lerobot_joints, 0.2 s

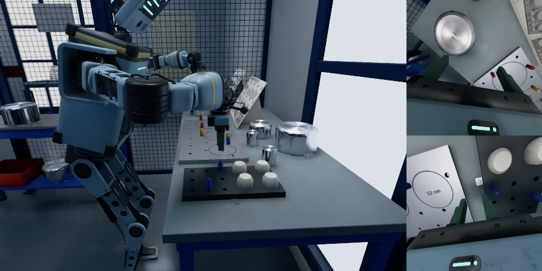R joints 99 55 -85 110 82 -88 56, 460 -271 95, 2 0 -100, -1 -100 0, 35. L joints 131 84 -105 116 -94 91 -114, 411 465 189, 14 10 -99, 57 -82 0, 110. Torso joints 462. Base. Camera 361 -1017 406, 4 94 -34, 100 -5 -1
{"right_j1.pos": 98.7, "right_j2.pos": 54.7, "right_j3.pos": -84.5, "right_j4.pos": 110.3, "right_j5.pos": 82.1, "right_j6.pos": -88.5, "right_j7.pos": 55.9, "right_grip.pos": 32, "left_j1.pos": 130.9, "left_j2.pos": 84.1, "left_j3.pos": -104.8, "left_j4.pos": 116.0, "left_j5.pos": -94.3, "left_j6.pos": 90.8, "left_j7.pos": -114.2, "left_grip.pos": 100, "t1.pos": 461.5, "forward.pos": 0.0, "left.pos": 0.0, "turn_left.pos": 0.0}

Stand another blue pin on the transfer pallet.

{"right_j1.pos": 97.5, "right_j2.pos": 62.8, "right_j3.pos": -83.6, "right_j4.pos": 112.7, "right_j5.pos": 82.6, "right_j6.pos": -87.8, "right_j7.pos": 50.2, "right_grip.pos": 32, "left_j1.pos": 130.8, "left_j2.pos": 84.1, "left_j3.pos": -104.9, "left_j4.pos": 116.0, "left_j5.pos": -94.4, "left_j6.pos": 90.8, "left_j7.pos": -114.2, "left_grip.pos": 100, "t1.pos": 461.4, "forward.pos": 0.0, "left.pos": 0.0, "turn_left.pos": 0.0}
